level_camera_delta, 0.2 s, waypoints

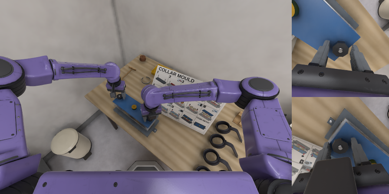R 24 577 265, 0 100 -1, -98 -1 -18, 50. L -165 576 411, 0 100 0, -99 0 12, 50. Base. Head 0 55. Camera 1513, 0 82 57, 100 0 0

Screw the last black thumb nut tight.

R500500500501505500460 L500500500500504500460 B500500500
